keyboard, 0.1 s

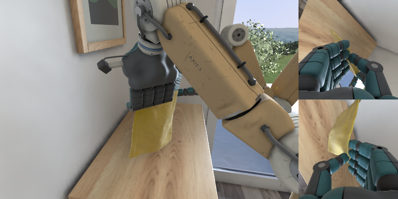R 113 215 635, -68 73 -4, -68 -61 42, 0, tips 0 -11 178, 43 12 182, 14 12 182, -14 12 182, -43 12 182. L -17 186 474, -12 85 52, -37 -52 77, 0, tips 0 14 181, 43 -7 184, 14 -7 184, -14 -7 184, -43 -7 184. Camera 1423, 0 38 93, 100 0 0

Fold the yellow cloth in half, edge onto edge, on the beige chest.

R> a2 r2 w4 i2 e1 L> a2 f7 w1 q1
